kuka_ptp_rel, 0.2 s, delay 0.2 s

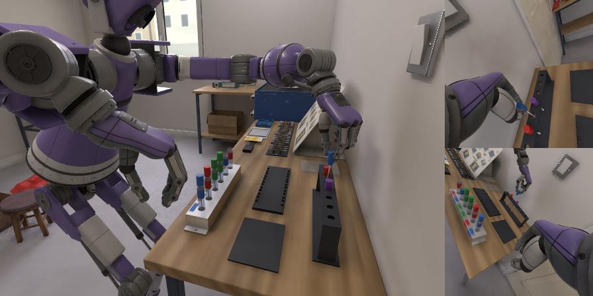R joints 97 101 -61 138 -88 54 -171, 376 -286 984, 0 0 -100, 87 50 0, 19, tips 15 30 125, 21 64 125, 4 64 125, -12 64 122. L joints 117 22 -80 67 87 -59 -5, 658 11 965, 0 0 -100, -65 76 0, 3, tips 15 -34 124, 16 -60 125, 7 -44 71, -10 -40 62. Torso joints 380. Base. Camera 588 -564 1190, -31 88 -37, 95 32 -2

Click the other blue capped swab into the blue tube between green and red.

R: GRIP(19.5)
L: PTP_REL {A1 1.47, A2 3.20, A3 3.11, A4 5.56, A5 4.09, A6 -4.95, A7 -4.22}
L: GRIP(0.0)
L: SET_middle({middle_x 0.0, middle_y -0.1, middle_z -2.2})
L: SET_ring({ring_x 0.0, ring_y -0.6, ring_z -1.6})
